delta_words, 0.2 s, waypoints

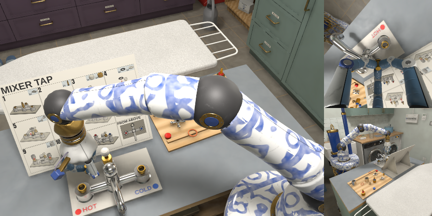R -223 718 442, 1 100 0, -65 1 76, 6, tips 0 -11 132, 10 5 132, -10 5 132. Base. Camera 853, -2 73 68, 100 3 0

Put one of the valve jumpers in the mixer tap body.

R left 25 down 29 near 13 tipleft 1 close 6t500512491i485490486m517492486 B500500500
